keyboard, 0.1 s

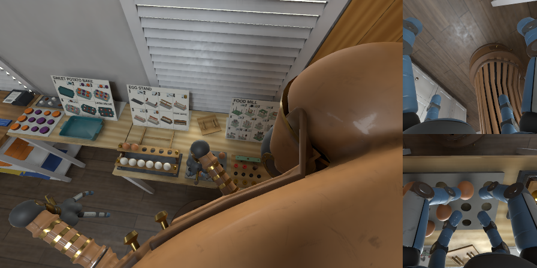R -13 887 281, -3 100 1, -61 -3 79, 51, tips 0 -35 178, 35 0 179, 0 35 178, -35 -1 179. L -571 860 34, 0 100 0, -7 0 100, 195, tips 0 110 179, 110 0 179, 0 -110 179, -110 0 179. Base. Camera 991, 0 86 50, 100 0 0

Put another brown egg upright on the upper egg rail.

R> d2 f5 s1
